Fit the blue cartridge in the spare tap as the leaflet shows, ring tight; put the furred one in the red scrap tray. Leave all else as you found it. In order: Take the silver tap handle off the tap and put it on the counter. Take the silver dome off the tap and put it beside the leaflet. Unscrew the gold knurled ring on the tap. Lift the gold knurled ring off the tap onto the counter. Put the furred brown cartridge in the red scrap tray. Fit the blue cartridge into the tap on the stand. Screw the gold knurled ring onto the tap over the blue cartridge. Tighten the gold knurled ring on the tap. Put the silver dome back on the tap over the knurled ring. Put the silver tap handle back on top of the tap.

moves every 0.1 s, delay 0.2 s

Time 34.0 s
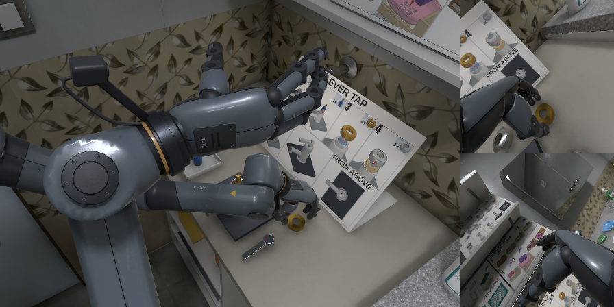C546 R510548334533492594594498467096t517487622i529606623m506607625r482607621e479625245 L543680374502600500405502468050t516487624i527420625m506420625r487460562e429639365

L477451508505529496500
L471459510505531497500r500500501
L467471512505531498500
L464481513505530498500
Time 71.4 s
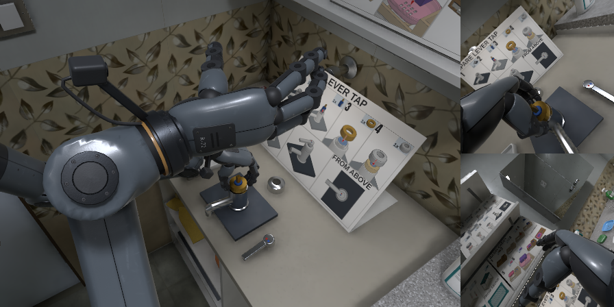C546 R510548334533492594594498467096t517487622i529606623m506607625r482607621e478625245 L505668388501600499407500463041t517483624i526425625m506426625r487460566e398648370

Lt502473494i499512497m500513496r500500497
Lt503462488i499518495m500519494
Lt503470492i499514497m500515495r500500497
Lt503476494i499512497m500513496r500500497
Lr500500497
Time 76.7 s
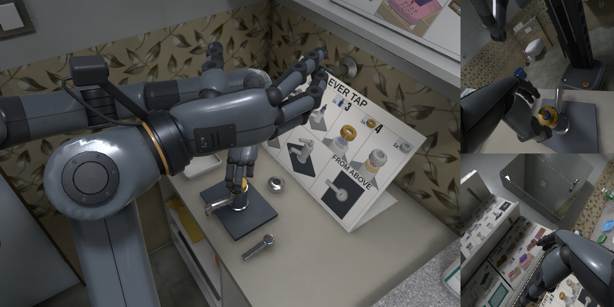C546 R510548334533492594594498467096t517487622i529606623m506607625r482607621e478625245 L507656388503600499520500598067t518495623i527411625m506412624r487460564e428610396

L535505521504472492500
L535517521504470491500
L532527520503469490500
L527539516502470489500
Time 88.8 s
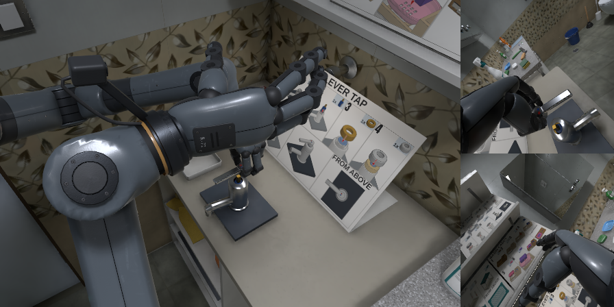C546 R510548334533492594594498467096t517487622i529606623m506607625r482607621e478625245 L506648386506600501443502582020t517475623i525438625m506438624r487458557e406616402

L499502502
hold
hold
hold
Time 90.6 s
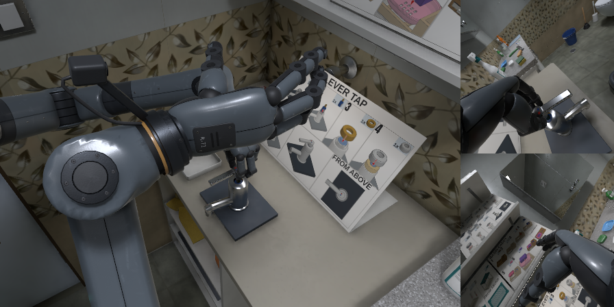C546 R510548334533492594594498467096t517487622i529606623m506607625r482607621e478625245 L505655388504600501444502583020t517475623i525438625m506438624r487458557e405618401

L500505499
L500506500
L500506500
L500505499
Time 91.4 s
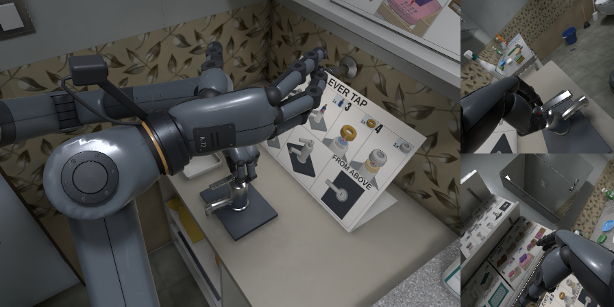C546 R510548334533492594594498467096t517487622i529606623m506607625r482607621e478625245 L505660387504600501443502582020t516475623i525439624m506438624r487458557e405620400

hold
L500503500t503484496i499508498m500507498
L500502500t501495499i500502499m500502499
Lt500501500i500499500m500499500
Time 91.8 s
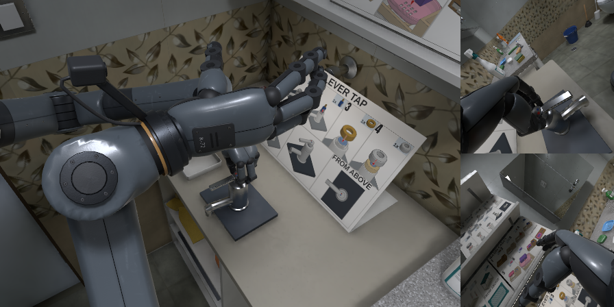C546 R510548334533492594594498467096t517487622i529606623m506607625r482607621e478625245 L505661387504600501442501582020t515475623i525438625m506438624r487458557e405620400

Lt500501500i500499500m500499500
Lt500501500i500498500m500498500
L500499500t500502500i500498500m500498500
L500494500t500506500i501491500m500492500r500501502
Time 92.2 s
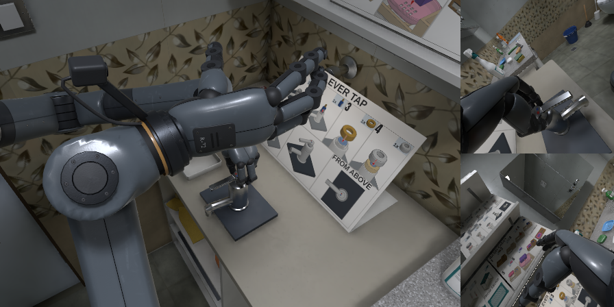C546 R510548334533492594594498467096t517487622i529606623m506607625r482607621e478625245 L505661387504600501442501582024t515477623i525437625m506436625r487458557e404620400

L500487500t501510500i501486500m500487500r500501505
L498475499501500497500t501514500i502483500m500483500r500502506
L494463498502500494500t501510500i501487500m500487500r500501506
L482459493503500492500t501504500r500500505e474495507
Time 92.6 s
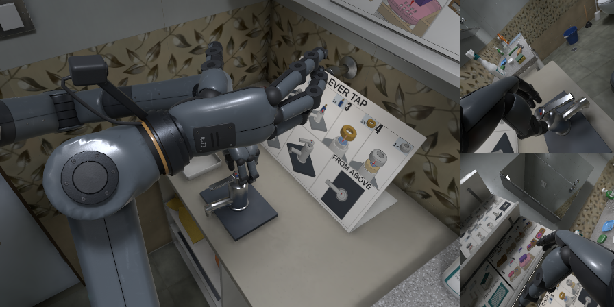C546 R510548334533492594594498467096t517487622i529606623m506607625r482607621e478625245 L505655387506600502442502581048t516487624i526422625m506422625r487459561e404619401

L468462487504500489500r500500503
L456471483505500488500r500500502
L451480480505500488500
L457486482504500490500
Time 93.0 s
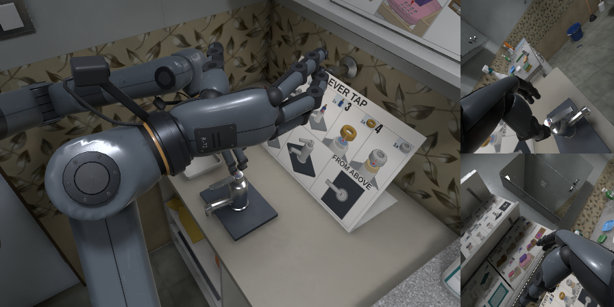C546 R510548334533492594594498467096t517487622i529606623m506607625r482607621e478625245 L493639383522597508442506582059t517491623i527415625m506415625r487460566e386617404

L469489487503500493500
L484495493
hold
hold
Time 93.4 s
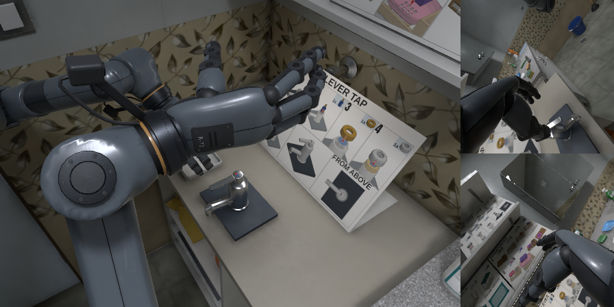C546 R510548334533492594594497467096t517487622i529606623m506607625r482607621e478625245 L479633377533594513443509582059t517491623i527415625m506415625r487460567e369618400

L500500501
hold
hold
hold
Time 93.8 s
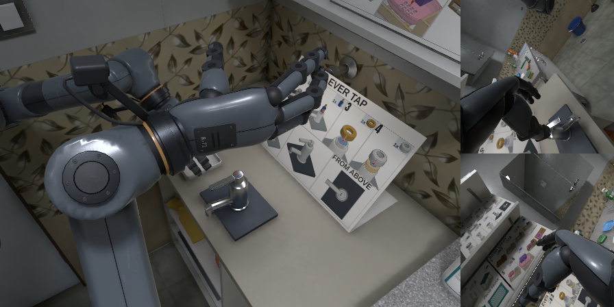C546 R510548334533492594594498467096t517487622i529606623m506607625r482607621e478625245 L479634377532594513443509582059t517491623i527415625m506415625r487460567e369618400

hold
hold
hold
hold
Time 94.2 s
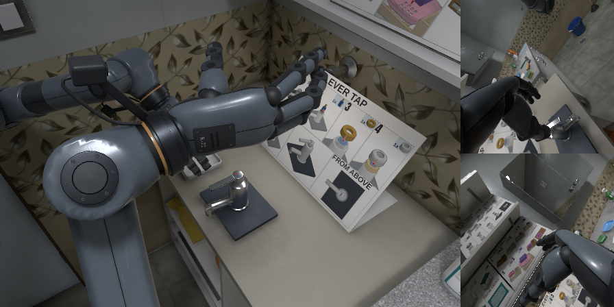C546 R510548334533492594594498467096t517487622i529606623m506607625r482607621e478625245 L479634377532594513443509582059t517491623i527415625m506415625r487460567e369618400

hold
hold
hold
hold
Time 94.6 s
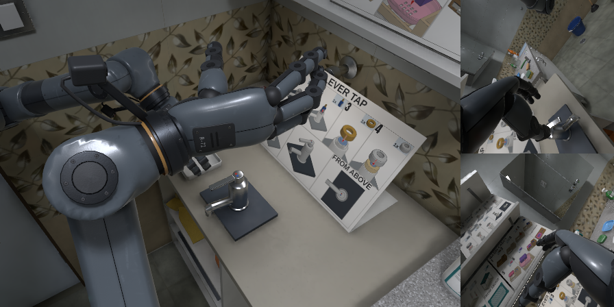C546 R510548334533492594594498467096t517487622i529606623m506607625r482607621e478625245 L479634377532594513443509582059t517491623i527415625m506415625r487460567e369618400

hold
hold
hold
hold
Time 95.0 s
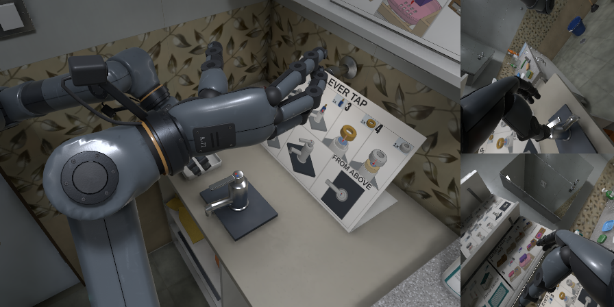C546 R510548334533492594594498467096t517487622i529606623m506607625r482607621e478625245 L479634377532594513443509582059t517491623i527415625m506415625r487460567e369618400

done
